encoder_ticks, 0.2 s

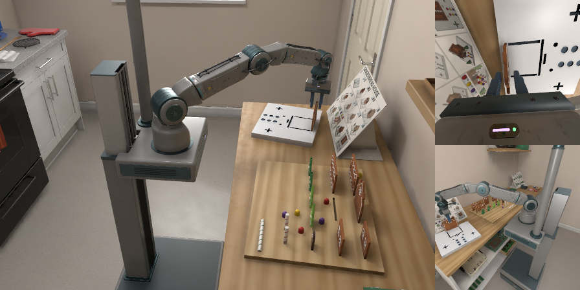R joints -33 67 5 40 -5 73 139, 649 398 132, 1 -1 -100, -97 24 -1, 26. Torso joints 606. Base. Camera 395 -1272 984, -10 83 -55, 99 11 -1
1676,2810,2100,2500,1993,2883,3635,26,606,0,0,2048

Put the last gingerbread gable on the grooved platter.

1676,2805,2100,2492,1994,2896,3634,26,606,0,0,2048
